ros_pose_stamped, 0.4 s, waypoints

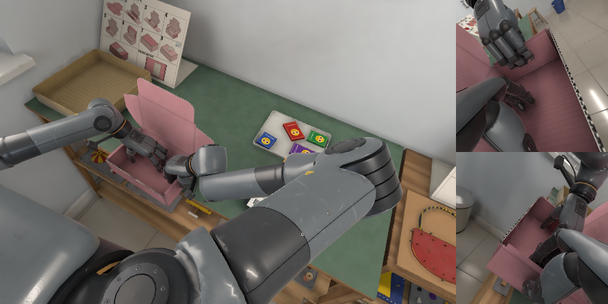R 415 -21 51, 0 0 -100, 15 99 0, 7, tips 16 36 122, 25 60 122, 6 60 123, -14 60 120. L 452 122 17, 1 -2 -100, -16 99 -2, 84, tips 17 5 123, 28 -96 125, 6 -95 124, -17 -97 121. Base. Camera 90 -269 773, 56 18 -81, 39 -92 7
right_pose: {position: {x: 0.4145, y: -0.0215, z: 0.0510}, orientation: {x: 0.075, y: 0.997, z: 0.001, w: 0.001}}
right_gripper: {position: 0.0073}
right_thumb: {thumb_x: 0.0161, thumb_y: 0.0358, thumb_z: 0.1218}
right_index: {index_x: 0.0247, index_y: 0.0596, index_z: 0.1224}
right_middle: {middle_x: 0.0056, middle_y: 0.0595, middle_z: 0.1233}
right_ring: {ring_x: -0.0138, ring_y: 0.0599, ring_z: 0.1197}
left_pose: {position: {x: 0.4516, y: 0.1223, z: 0.0175}, orientation: {x: -0.079, y: 0.997, z: -0.008, w: 0.002}}
left_gripper: {position: 0.0840}
left_thumb: {thumb_x: 0.0170, thumb_y: 0.0047, thumb_z: 0.1231}
left_index: {index_x: 0.0281, index_y: -0.0963, index_z: 0.1253}
left_middle: {middle_x: 0.0056, middle_y: -0.0952, middle_z: 0.1238}
left_ring: {ring_x: -0.0170, ring_y: -0.0966, ring_z: 0.1211}
base: {forward: 0.0000, left: 0.0000, turn_left: 0.000}

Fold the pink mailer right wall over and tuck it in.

right_pose: {position: {x: 0.4144, y: -0.0377, z: 0.0990}, orientation: {x: 0.076, y: 0.997, z: 0.001, w: 0.001}}
right_gripper: {position: 0.0180}
right_thumb: {thumb_x: 0.0162, thumb_y: 0.0290, thumb_z: 0.1220}
right_index: {index_x: 0.0259, index_y: 0.0673, index_z: 0.1233}
right_middle: {middle_x: 0.0056, middle_y: 0.0674, middle_z: 0.1239}
right_ring: {ring_x: -0.0149, ring_y: 0.0675, ring_z: 0.1200}
left_pose: {position: {x: 0.4504, y: 0.1247, z: 0.0075}, orientation: {x: -0.079, y: 0.997, z: -0.005, w: -0.003}}
left_gripper: {position: 0.0822}
left_thumb: {thumb_x: 0.0170, thumb_y: 0.0024, thumb_z: 0.1236}
left_index: {index_x: 0.0280, index_y: -0.0954, index_z: 0.1254}
left_middle: {middle_x: 0.0056, middle_y: -0.0960, middle_z: 0.1249}
left_ring: {ring_x: -0.0166, ring_y: -0.0969, ring_z: 0.1210}
